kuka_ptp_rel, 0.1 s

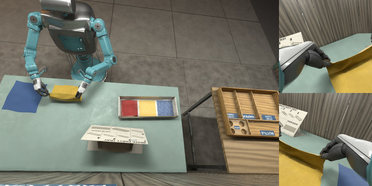R joints 45 24 -28 103 28 -55 41, 642 -108 908, 33 49 -81, 92 0 38, 0, tips 14 42 125, 23 48 125, 4 51 126. L joints 44 22 -25 103 27 -57 38, 643 114 905, 33 -48 -81, -93 -1 -37, 0, tips 13 -40 125, 21 -52 126, 4 -49 125. Torso joints 225. Base. Camera 1134 469 2076, -42 11 -90, -1 99 13

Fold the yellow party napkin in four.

R: PTP_REL {A1 -2.20, A2 0.43, A3 0.35, A4 2.38, A5 -1.33, A6 0.69, A7 0.63}
L: PTP_REL {A1 -2.29, A2 0.41, A3 0.40, A4 2.44, A5 -1.26, A6 0.78, A7 0.55}
